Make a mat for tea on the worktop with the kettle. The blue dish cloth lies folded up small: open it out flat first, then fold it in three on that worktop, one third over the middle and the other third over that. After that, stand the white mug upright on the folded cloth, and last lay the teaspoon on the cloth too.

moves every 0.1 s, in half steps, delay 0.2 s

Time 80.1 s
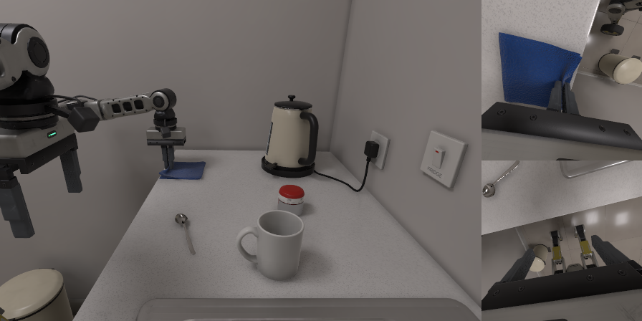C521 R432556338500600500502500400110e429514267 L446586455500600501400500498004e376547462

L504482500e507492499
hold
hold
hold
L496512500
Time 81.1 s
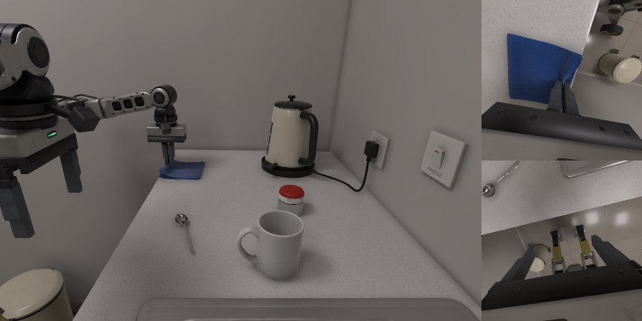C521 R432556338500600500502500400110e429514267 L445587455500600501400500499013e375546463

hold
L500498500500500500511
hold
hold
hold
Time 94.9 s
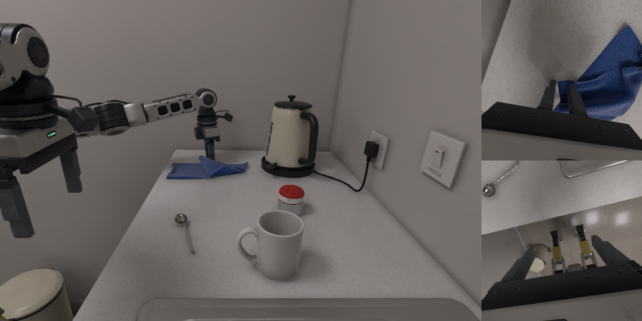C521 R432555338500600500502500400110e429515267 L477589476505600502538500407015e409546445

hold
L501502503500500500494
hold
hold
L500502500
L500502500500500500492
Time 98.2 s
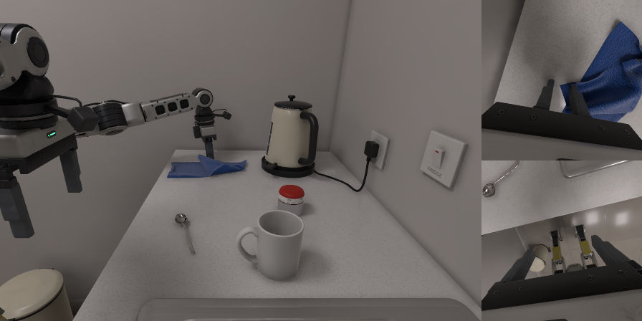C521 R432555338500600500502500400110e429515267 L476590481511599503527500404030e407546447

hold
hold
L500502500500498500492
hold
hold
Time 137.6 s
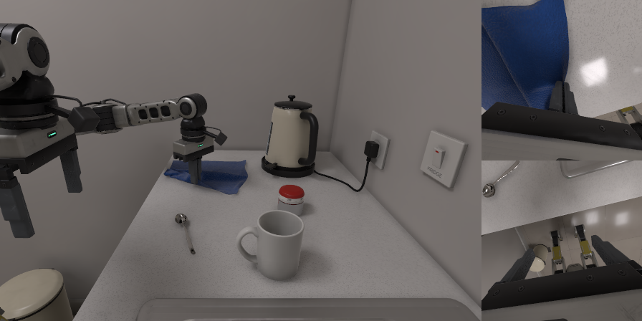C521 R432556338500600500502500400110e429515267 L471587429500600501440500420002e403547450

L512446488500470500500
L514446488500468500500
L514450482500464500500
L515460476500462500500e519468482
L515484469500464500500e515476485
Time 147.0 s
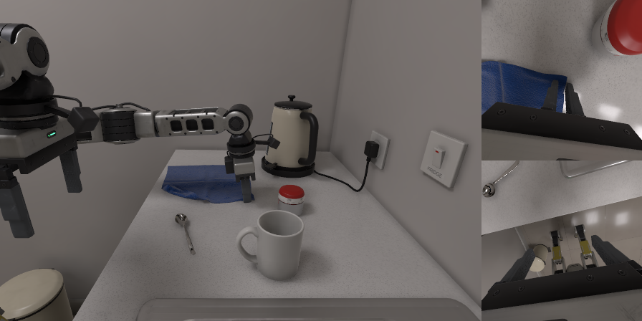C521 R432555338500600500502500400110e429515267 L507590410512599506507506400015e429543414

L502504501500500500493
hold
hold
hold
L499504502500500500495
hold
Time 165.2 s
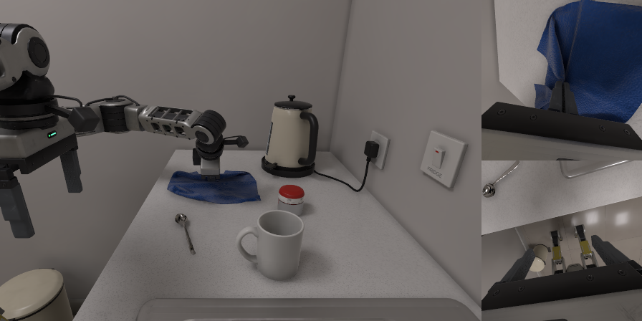C521 R432555338500600500502500400110e429515267 L482585431495584555507555417002e420541433

L501502498
L500502496500500500510
L500502496
hold
hold
hold
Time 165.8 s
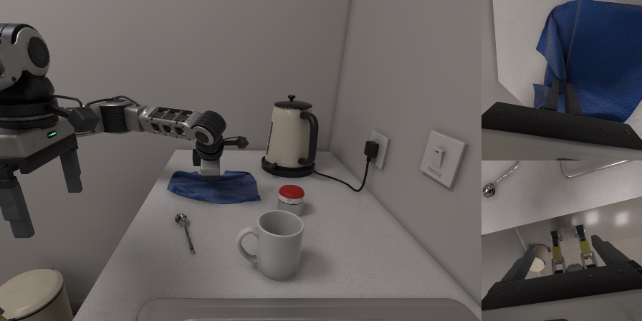C521 R432556338500600500502500400110e429515267 L482585430495584554507555417012e420541433

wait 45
L500500500500500500512
hold
hold
hold
L500496500498500499500
L502470496479500498500
L504444500458498496504
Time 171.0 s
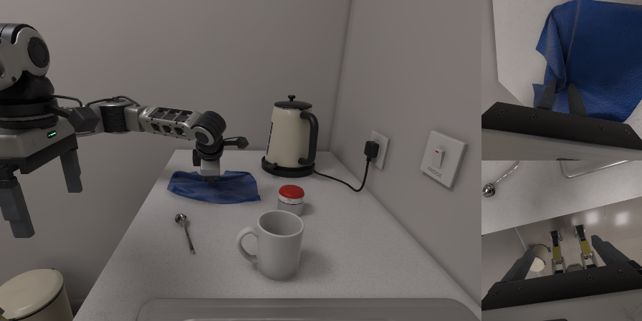C521 R432556338500600500502500400110e429515267 L482585430495584554507555416024e420541433

L515452530453484487500
L528476562454470481504
L536498580457464478500
L536508585464462478503
L530512573471466481500
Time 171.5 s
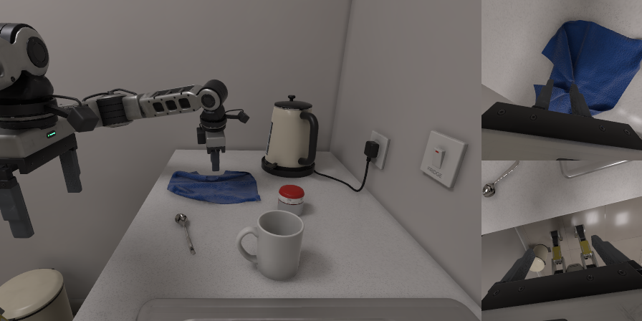C521 R433556338500600500502500400110e429515267 L486576439501598520525519405032e416538438

L525514554478474484500
L515518532489486491500
L507520514
L503514503
hold
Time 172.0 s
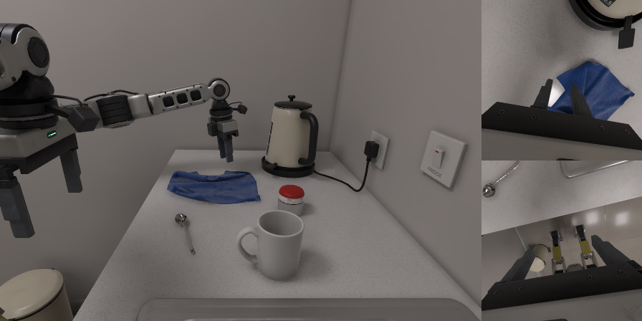C521 R432556338500600500502500400110e429515267 L492580454512599500548494412035e417539436

hold
hold
L500518500
L500534500499500502500
L500542500
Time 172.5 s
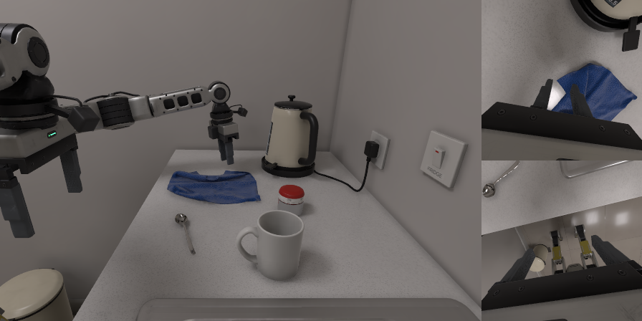C521 R432555338500600500502500400110e429515267 L492583454512599501547495412035e417540437

L501538498499500502500
L498522499
hold
L500502500
hold
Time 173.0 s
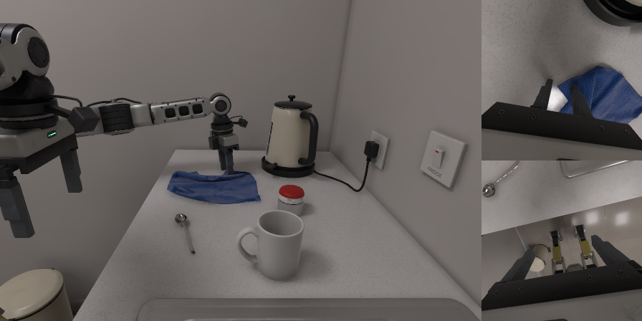C521 R432555338500600500502500400110e429515267 L492590454510599500547495412035e417544437

L500502500500500500491
hold
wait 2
L500502500500500500491
hold
hold
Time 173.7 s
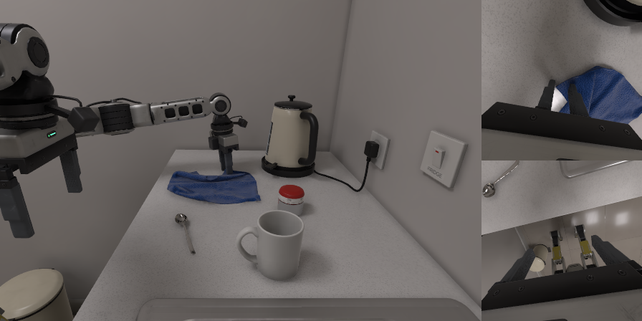C521 R432556338500600500502500400110e429515267 L492590454510599500547495412017e417544437

hold
L500502500500500500491
hold
L502502501500500500503
hold
hold
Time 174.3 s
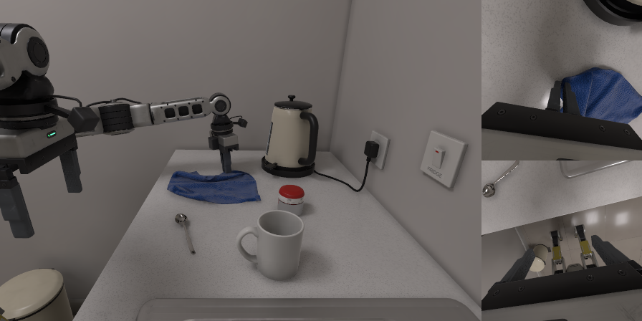C521 R432555338500600500502500400110e429515267 L492590454510599500547495412008e417544437

L500502500500500500495
L500502500500500500495
hold
hold
hold
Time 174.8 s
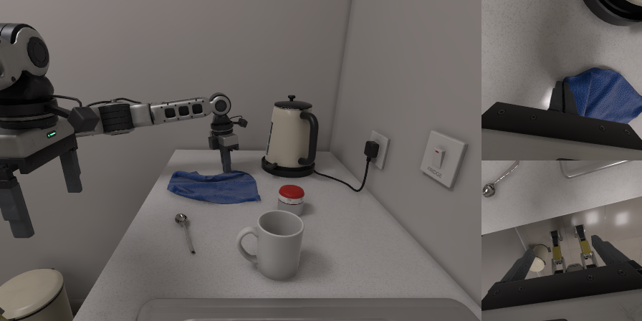C521 R432555338500600500502500400110e429515267 L492590454510599500547495412002e417544437

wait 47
L500500500
L503488499
L504476495501500498500
Re500500500 L505468493e500480500
L503470497501500498500
L503480497
hold
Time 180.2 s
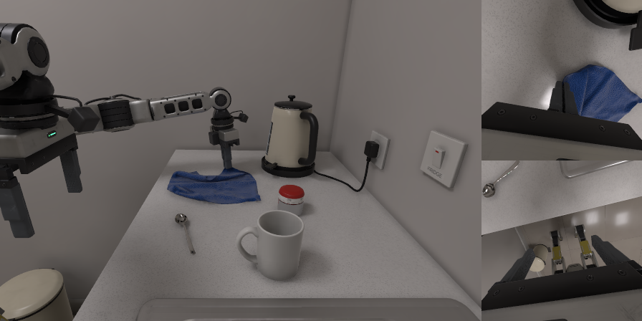C521 R432555338500600500502500400110e429515267 L493584453512599501547495412002e417540436

hold
hold
L509482489507490499500
L521462476516482498500
L530458465519482495500
L535466458518484494500
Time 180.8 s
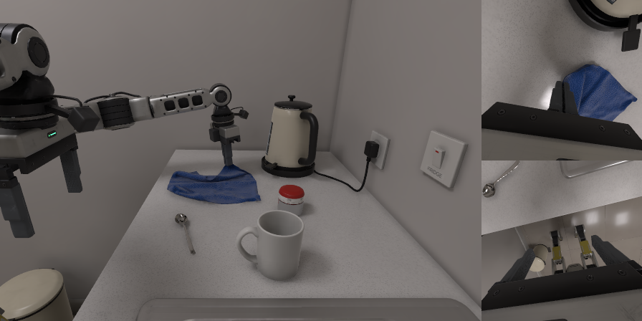C521 R432556338500600500502500400110e429515267 L495580451512599505552498414002e419538434

L539482454518484493500
L543494451519484491500
L539512454517484490500
L535524458516484487500
L529532467517484485500
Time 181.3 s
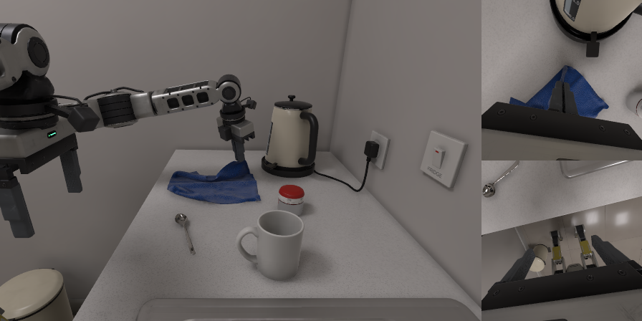C521 R432556338500600500502500400110e429515267 L505575439517596524565508424002e425536423

L522534473515484485500
L518536477515484485500
L516532483515486485500
L508520490508492490500
L503508497
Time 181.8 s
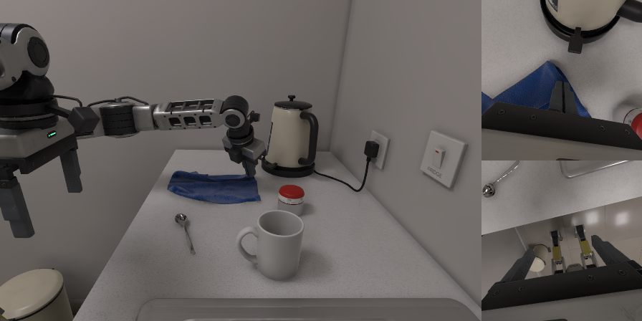C521 R432555338500600500502500400110e429515267 L512584431524588541577509436002e428542419

hold
L501500498500500500500
hold
L500498500500500500510
hold
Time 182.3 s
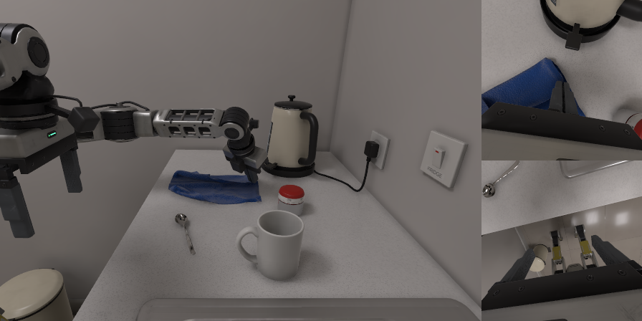C521 R432556338500600500502500400110e429515267 L512585430525586544578508438002e428543419

hold
hold
L500500500500500500512
hold
L501502498497500497500e495494507
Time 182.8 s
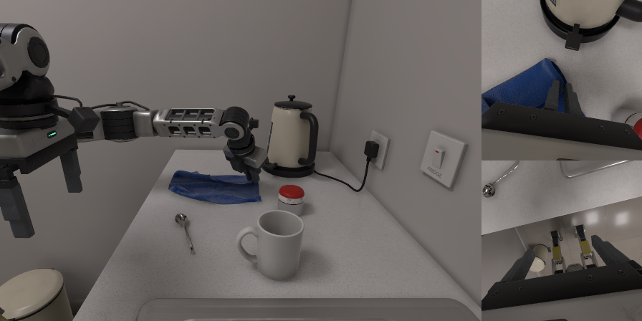C521 R432556338500600500502500400110e429515267 L512585430525586544578508438024e428542419

L509502489479500483500
L517492481465500470500
L509460489473500478500
L496430500488504493503
L465438516496526509500
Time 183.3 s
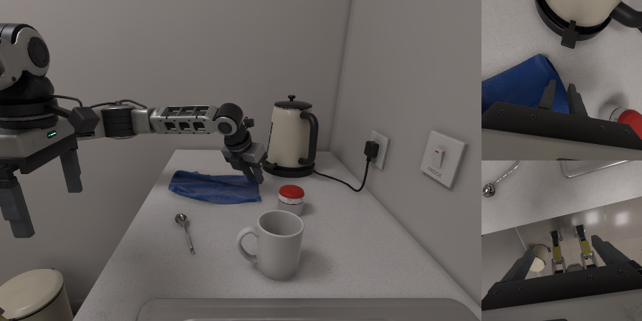C521 R432556338500600500502500400110e429515267 L515582427538588529578486439024e424542427

L434470533498548521500
L414496549496560529500
L405510549496566531504e443500567
L401516549496568531500e442500560
L399518553498568532503
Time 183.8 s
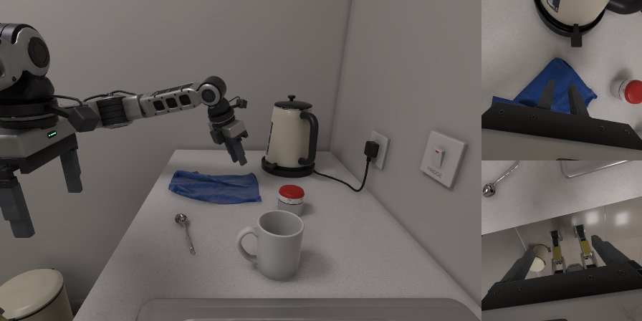C521 R433555338500600500502500400110e429515267 L497574436530595510547495412031e412539442

L399516553497568533500
L402514552495566533500
L419514544495558526500
L438516533498544521500
L464518519499524513500
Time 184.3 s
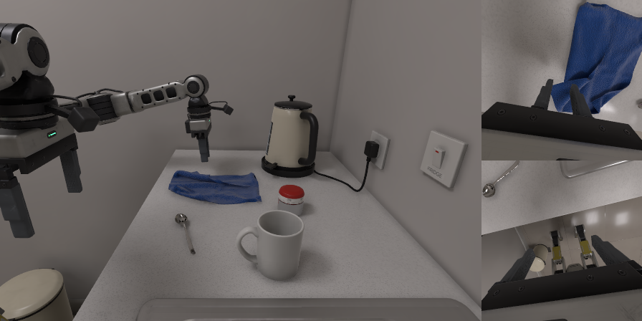C521 R432555338500600500502500400110e429515267 L472577449505600496490496401034e399541453

L484522508500508506500
L495516502
hold
hold
L499512502
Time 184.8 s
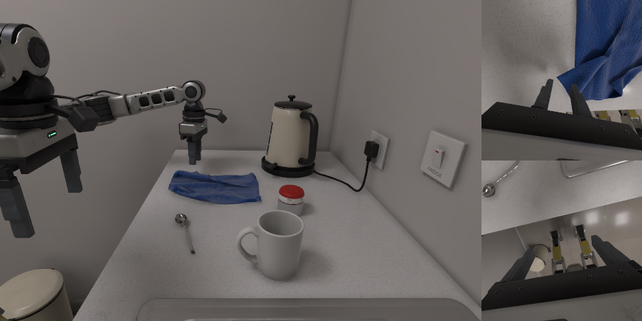C521 R433556338500600500502500400110e429515267 L467581452499600495479495402034e397542454

L500524500
L500528500
L500526500
L499526502
L499526502
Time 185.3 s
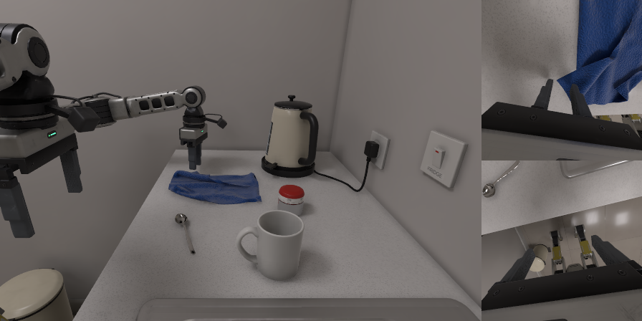C521 R432556338500600500502500400110e429515267 L467587452499600495479495402034e396544454

L500516500
hold
hold
L500502500
L500502500500500500492
hold
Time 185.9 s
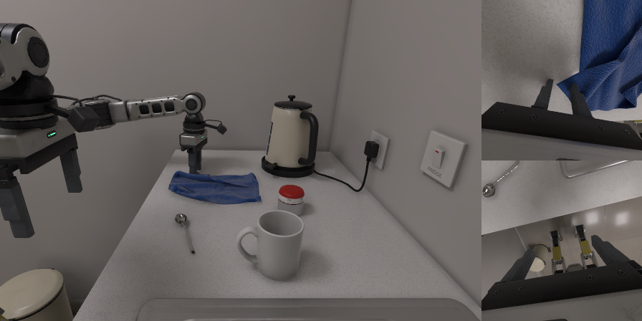C521 R432555338500600500502500400110e429515267 L467590452499600495479495402034e396545455

hold
hold
L500502500500500500490
L500502500500500500490
L500502500500500500493
hold
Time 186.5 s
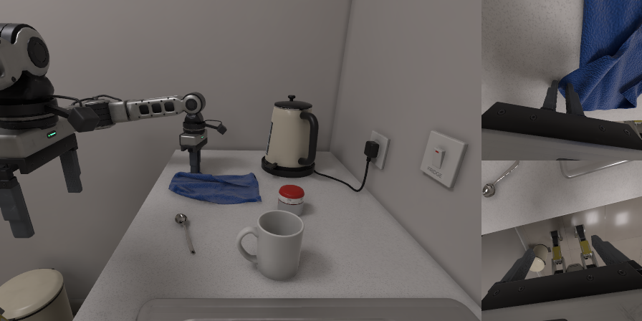C521 R432555338500600500502500400110e429515267 L467590452499600495479495402016e396545455

hold
hold
L500502500500500500495
hold
hold
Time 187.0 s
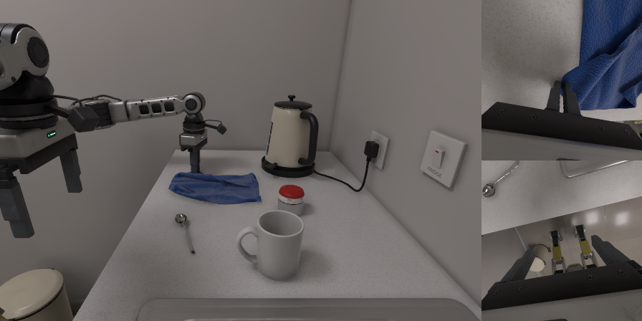C521 R432555338500600500502500400110e429515267 L467590452499600495479495402002e396545455

hold
L500500500
L499488497
L498474495
L498468495
L498470495
L500482496
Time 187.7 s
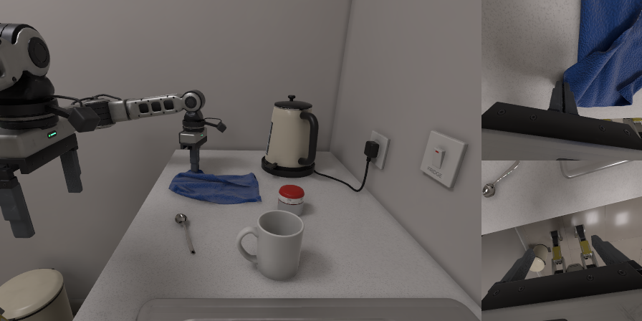C521 R432556338500600500502500400110e429515267 L466586451499600495479495402002e396544455

hold
hold
hold
Re500500500 L493478486508514497500e491486505
L486458470518528494500
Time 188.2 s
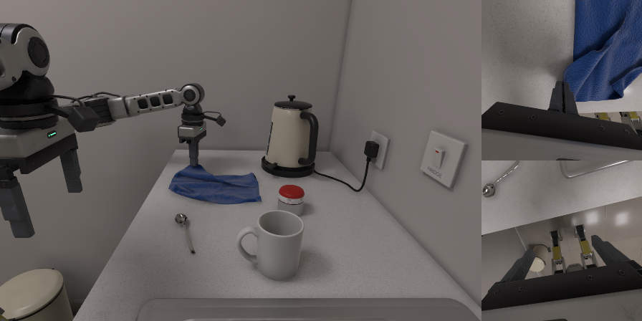C521 R432555338500600500502500400110e429515267 L466583451499600495479495402002e396543455

L477458456520530493500
L474472448520526493500
L474496443522524494500
L474514443523522497500
L478530454523522497500
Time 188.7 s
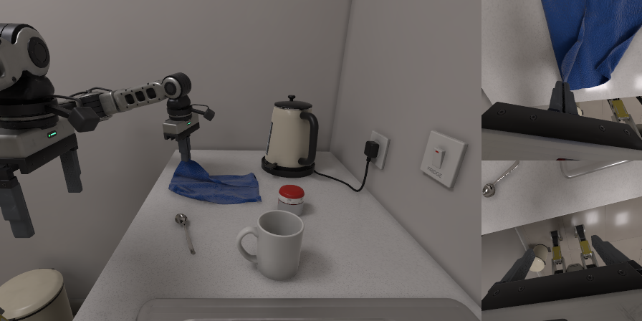C521 R432555338500600500502500400110e429515267 L461576439507599514456515411002e392540457

L482538464521520496500
L488540473520518498500
L491536479519516497500
L495522487512510498500
hold
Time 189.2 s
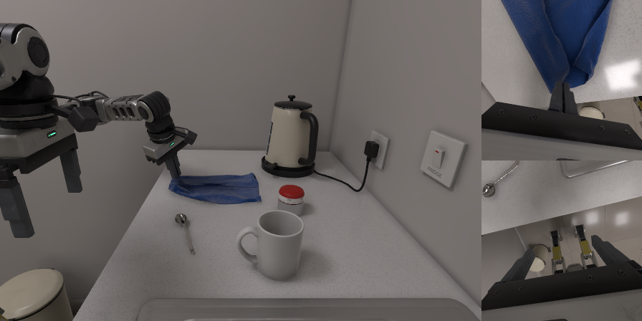C521 R432556338500600500502500400110e429515267 L456585429514594532442534426002e393543456

hold
hold
L500500500500500500510
hold
hold
hold
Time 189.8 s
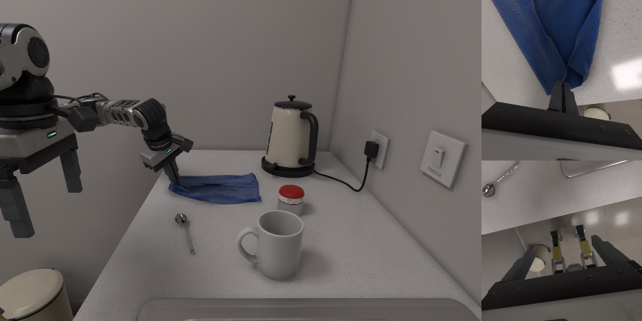C521 R432556338500600500502500400110e429515267 L456586429514593533441535427012e393543456

L500500500500500500512
hold
hold
hold
L497502497490500509500
L488506486471500522500
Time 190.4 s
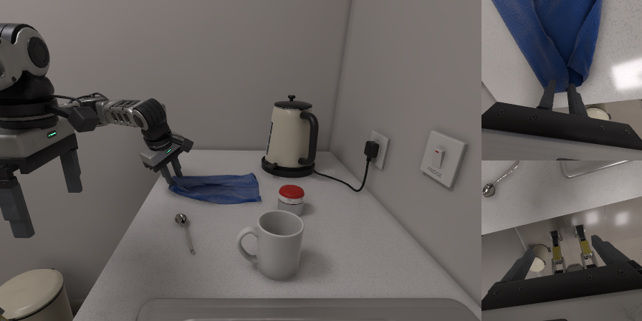C521 R432556338500600500502500400110e429515267 L456586429514593533441535427024e393543456

L487494484466500525500
L492468488478500517500
L503452493485500511500e512480492
L518448493483500510500
L534462492475498513505
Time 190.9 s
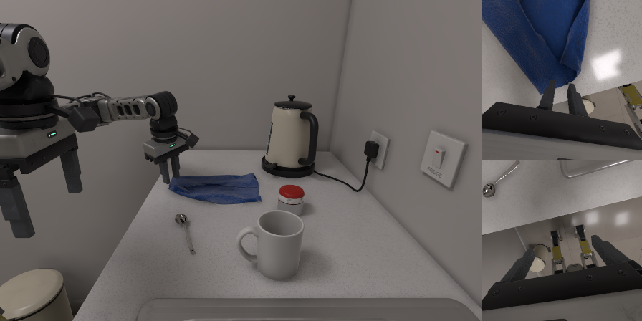C521 R432555338500600500502500400110e429515267 L454582426499599513437510423024e395541455

L547488487464498518500
L552504485458500522504
L552508485461500520500
L540506488470500514500
L519504495486500507500
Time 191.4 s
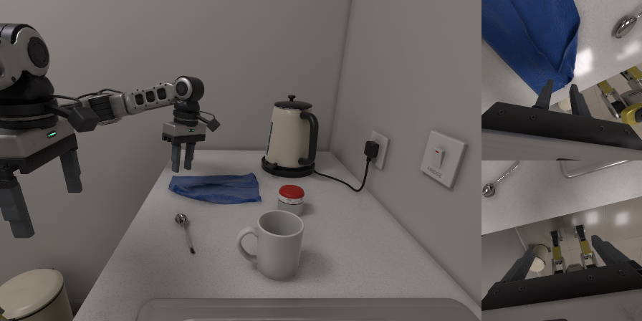C521 R432556338500600500502500400110e429515267 L465576423483597483439476424032e408541446

hold
hold
hold
L497512497
L492526492500498500497
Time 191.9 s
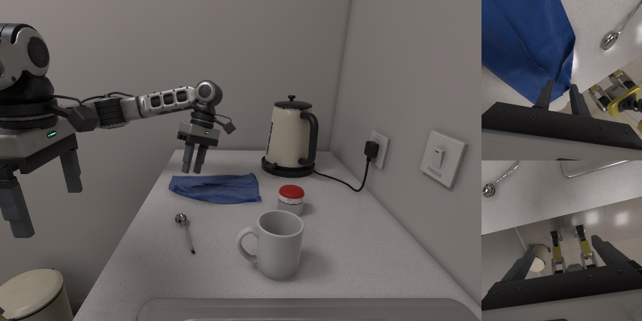C521 R432555338500600500502500400110e429515267 L469577422478594474441466427032e411541444

L492532492
L492530492
L493530491
L492528492
L495518496
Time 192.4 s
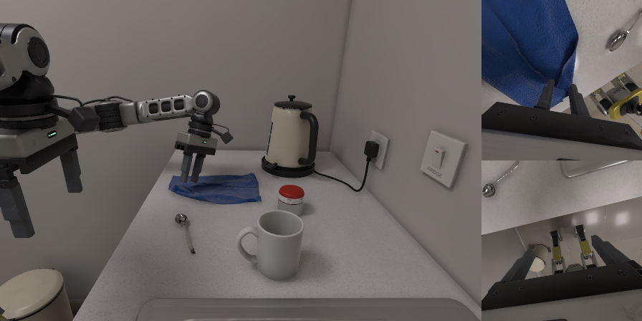C521 R432555338500600500502500400110e429515267 L467585419478594474441466427029e408545446

hold
hold
hold
L500500500500500500491
L500502500500500500484
hold
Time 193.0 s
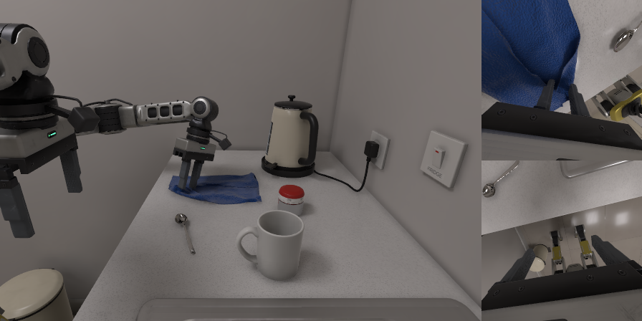C521 R432556338500600500502500400110e429515267 L466587419478594474441466427021e408546446

L500504500500500500495
hold
L500502500
L500502500501500498494
hold
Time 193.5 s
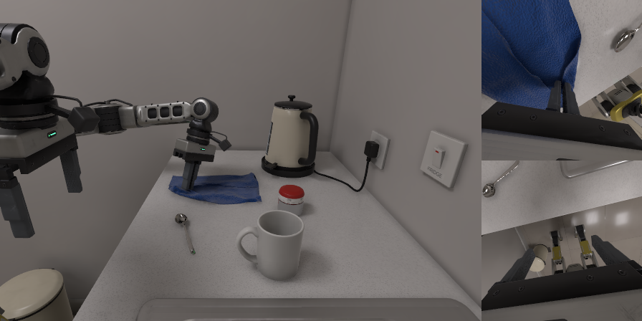C521 R432556338500600500502500400110e429515267 L466588419478594474441466427006e408546446

hold
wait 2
L498490504
L496480509
L495474511
L494476508
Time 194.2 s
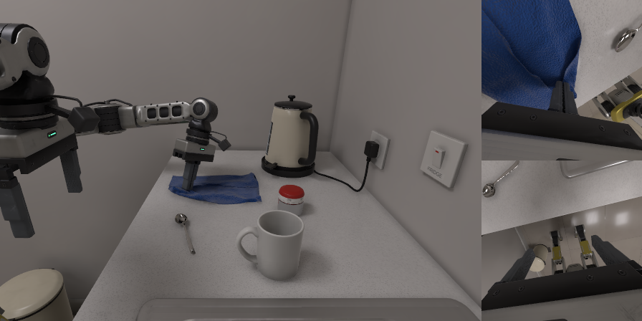C521 R433556338500600500502500400110e429515267 L466586419479594474441467427001e407546447

hold
L499496502
hold
hold
L496486514499490502500
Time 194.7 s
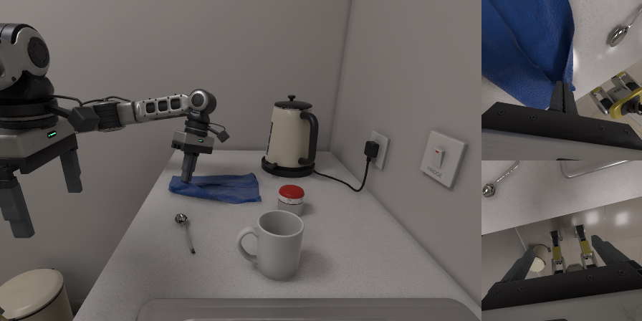C521 R432556338500600500502500400110e429515267 L465583421479594474441466427001e407545447

L495472528497480503500
Re499500502 L493470536495476502500e483484515
L493478538494476504500
L494490539494478504500
L497502538492482503500
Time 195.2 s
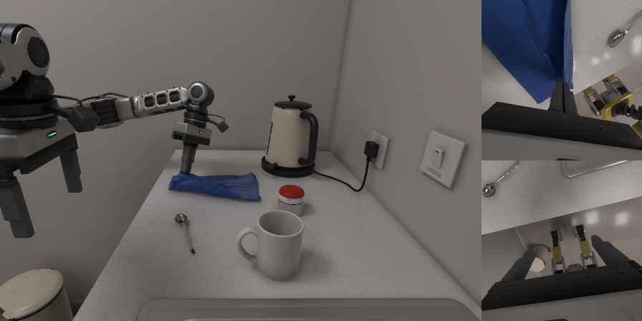C521 R432556338500600500502500400110e429515267 L463577428482593467455463419001e403542450

L497510538492482503500
L497510533494484504500
L498506521
L500502506500498500500
hold
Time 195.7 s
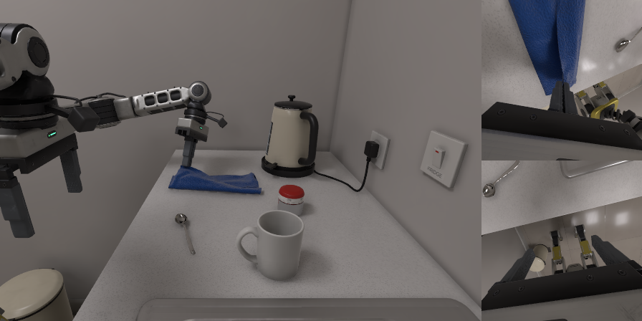C521 R432555338500600500502500400110e429515267 L463578437484590460467457416001e401543451

L500500500
hold
L499502502499498502500
L490506509497488501500
L478512517496480500500
L474518520496478500500
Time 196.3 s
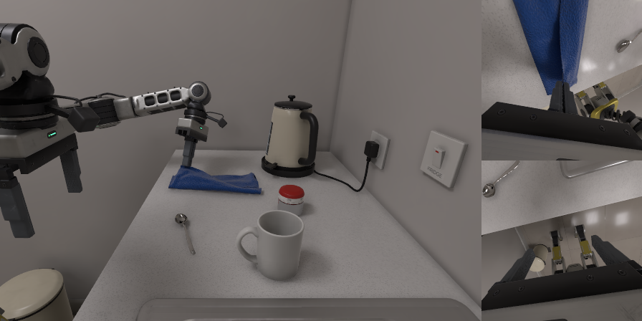C521 R433556338500600500502500400110e429515267 L462579437485590459469456416001e399544452

L478522517495480502500
L482526512497484501500
L485526509500488500500
L492516503500494500500
hold
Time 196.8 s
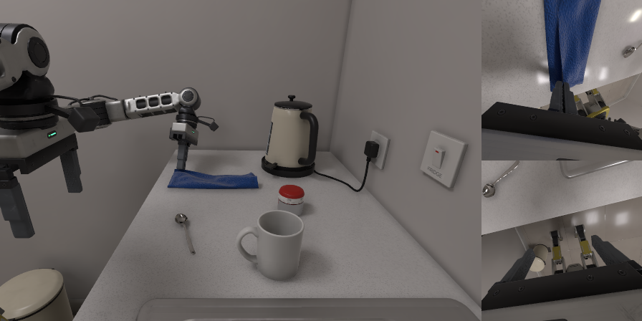C521 R432556338500600500502500400110e429515267 L456584441492589454484454413001e389546458

hold
hold
L500500500500500500510
L500500500500500500508
hold
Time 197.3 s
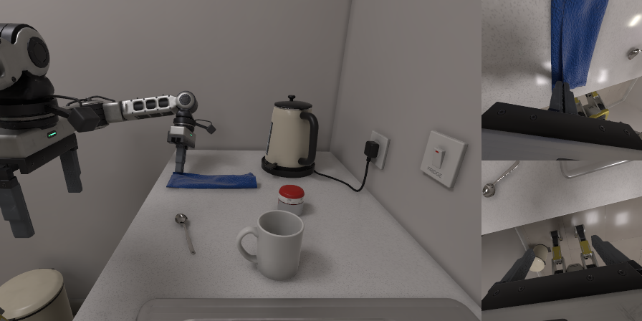C521 R432556338500600500502500400110e429515267 L456586442493589454486453413012e389546458

hold
L500500500500500500511
hold
hold
hold
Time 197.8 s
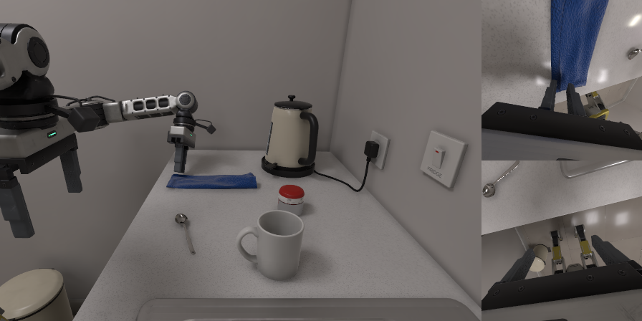C521 R432556338500600500502500400110e429515267 L456586442493589454486453413020e389546458

L501500507514500497500
L502500516539500495500
L505484519542500494500
L509454515524500495500
L531446504510504496504
L565458490509512493500e560476467
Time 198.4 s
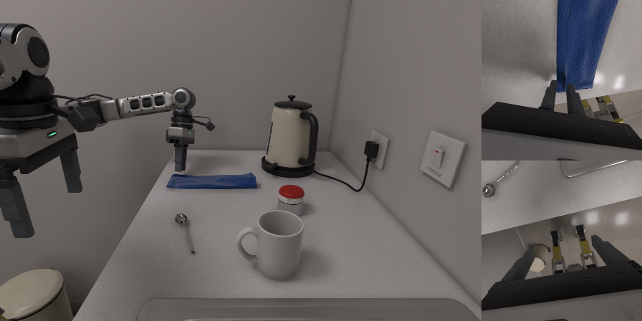C521 R432555338500600500502500400110e429515267 L457583445496597475485475404020e389544458

L591478480514518488504
L601496477514522487500
L603508476515522485505
L606510475517522485500
L597508476517522485503
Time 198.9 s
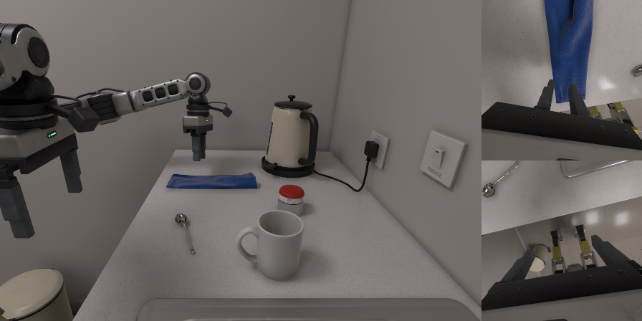C521 R432555338500600500502500400110e429515267 L477576441502599486469487406033e408539446

L583506479514518488500
L556506487508512490500
hold
L506502502
L501500503
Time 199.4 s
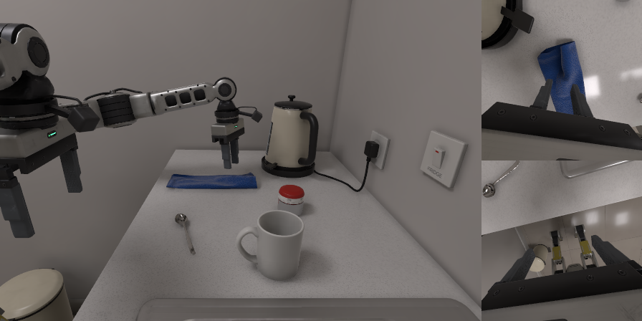C521 R433556338500600500502500400110e429515267 L498577436510599496455501411036e422537430

hold
L501508498
L502522501497500501500
L502530501496500505500
L501532498494500504500
